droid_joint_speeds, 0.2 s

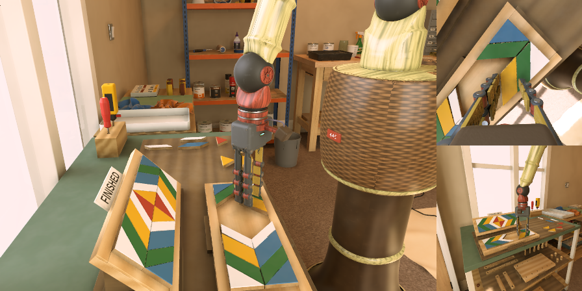R joints -16 29 43 86 0 22 76, 543 145 61, 0 0 -100, -87 -50 0, 39. Torso joints 373. Base. Camera 837 759 445, -31 -88 -37, -94 34 -1

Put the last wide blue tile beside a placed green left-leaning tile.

[0.11, -0.11, 0.00, 0.08, -0.01, 0.04, -0.15, 0.70, 0.000, 0.000, 0.000, 0.00]
